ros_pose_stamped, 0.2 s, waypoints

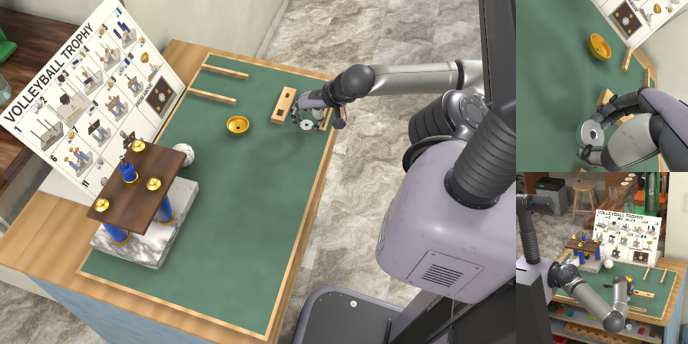R 334 -334 42, 0 0 -100, 99 -14 0, 26, tips 12 19 104, 20 58 105, 5 57 105, -9 35 47. Base. Camera 207 372 866, 19 -53 -83, -94 -33 -1
pose: {position: {x: 0.3342, y: -0.3335, z: 0.0420}, orientation: {x: 0.753, y: 0.657, z: -0.002, w: 0.001}}
gripper: {position: 0.0260}
thumb: {thumb_x: 0.0123, thumb_y: 0.0189, thumb_z: 0.1044}
index: {index_x: 0.0197, index_y: 0.0575, index_z: 0.1053}
middle: {middle_x: 0.0050, middle_y: 0.0575, middle_z: 0.1054}
ring: {ring_x: -0.0085, ring_y: 0.0354, ring_z: 0.0471}
base: {forward: 0.0000, left: 0.0000, turn_left: 0.000}

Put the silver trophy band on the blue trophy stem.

pose: {position: {x: 0.3465, y: -0.3202, z: 0.0705}, orientation: {x: 0.745, y: 0.668, z: -0.002, w: 0.001}}
gripper: {position: 0.0110}
thumb: {thumb_x: 0.0138, thumb_y: 0.0322, thumb_z: 0.1006}
index: {index_x: 0.0188, index_y: 0.0505, index_z: 0.1042}
middle: {middle_x: 0.0049, middle_y: 0.0510, middle_z: 0.1031}
ring: {ring_x: -0.0085, ring_y: 0.0350, ring_z: 0.0478}
base: {forward: 0.0001, left: 0.0000, turn_left: 0.000}
